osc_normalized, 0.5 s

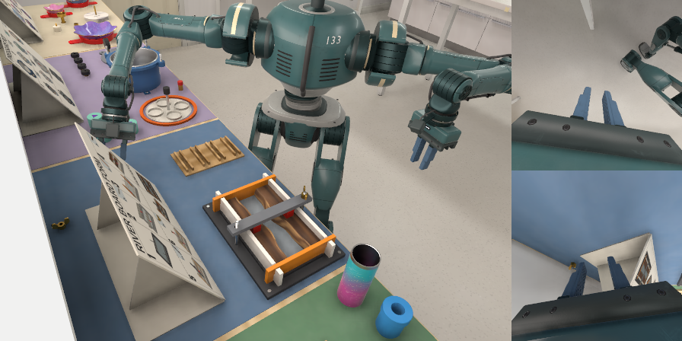R 457 -465 80, 57 7 -82, -39 90 -19, 40. L 322 329 170, 0 0 -100, -82 -58 0, 22. Base. Camera 1130 55 733, -75 -14 -65, -22 97 5

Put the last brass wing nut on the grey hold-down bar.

[0.770, -0.316, -0.120, 0.289, -0.204, -0.405, 0.28, 0.000, 0.000, 0.000, 0.000, 0.000, 0.000, 0.59, 0.000, 0.000, 0.000]
